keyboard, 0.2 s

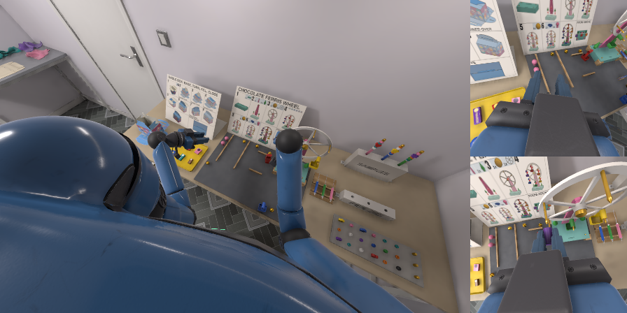R 224 533 423, 29 76 59, 89 1 -45, 16. L -156 606 509, 68 53 51, 61 0 -79, 33. Base. Camera 823, 0 84 55, 100 0 0

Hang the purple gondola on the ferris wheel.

R> d3 r1 w7 e1 l1 x6
